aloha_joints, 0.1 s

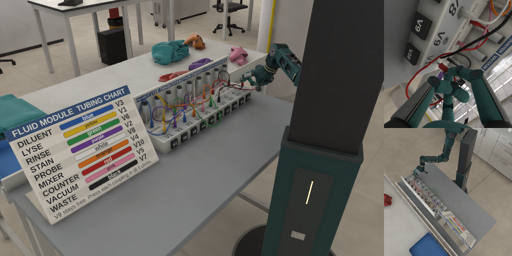R joints -42 6 101 8 -90 -27, 375 372 990, 28 80 -53, 18 50 85, 14, tips 0 29 106, 7 4 148, -7 4 149. Torso joints 835. Base. Camera -1025 65 1625, 78 32 -54, 38 -92 0
[-0.741, 0.096, 1.757, 0.147, -1.577, -0.472, 0.09, 0.000, 0.029, 0.106, 0.007, 0.004, 0.148, -0.007, 0.004, 0.149, 0.835, 0.000, 0.000, 0.000]

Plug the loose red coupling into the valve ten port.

[-0.743, 0.097, 1.750, 0.146, -1.571, -0.469, 0.12, 0.000, 0.029, 0.106, -0.009, -0.005, 0.136, 0.009, -0.005, 0.136, 0.835, 0.000, 0.000, 0.000]
